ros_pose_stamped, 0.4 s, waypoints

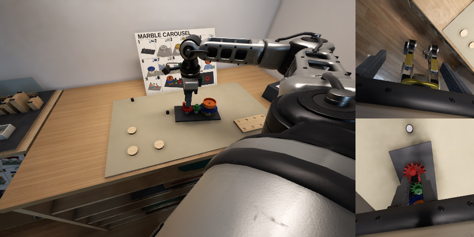R 373 -402 883, -1 0 -100, 75 -66 0, 24. L 317 128 1114, 0 0 -100, 0 -100 0, 110. Base. Head -46 46. Camera 96 -58 1230, 49 -50 -72, -72 -70 0
right_pose: {position: {x: 0.3726, y: -0.4018, z: 0.8835}, orientation: {x: 0.912, y: 0.410, z: -0.003, w: 0.000}}
right_gripper: {position: 0.0237}
left_pose: {position: {x: 0.3167, y: 0.1284, z: 1.1140}, orientation: {x: 1.000, y: 0.000, z: 0.000, w: 0.000}}
left_gripper: {position: 0.1100}
base: {forward: 0.0000, left: 0.0000, turn_left: 0.000}
head: {pan: -0.798, tilt: 0.798}

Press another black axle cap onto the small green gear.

right_pose: {position: {x: 0.4113, y: -0.3672, z: 0.8928}, orientation: {x: 0.912, y: 0.410, z: -0.002, w: 0.000}}
right_gripper: {position: 0.0277}
left_pose: {position: {x: 0.3166, y: 0.1285, z: 1.1140}, orientation: {x: 1.000, y: 0.000, z: 0.000, w: 0.000}}
